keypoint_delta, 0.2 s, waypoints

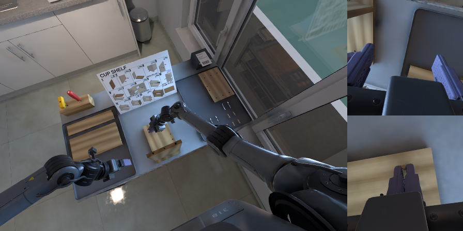R -144 917 221, -53 82 -23, -40 0 92, 6. L -258 747 1, 19 98 9, -90 21 -38, 94. Base. Camera 958, 0 94 33, 100 0 0

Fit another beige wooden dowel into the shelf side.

R500501501498500503502500495 L500500500 B500500500
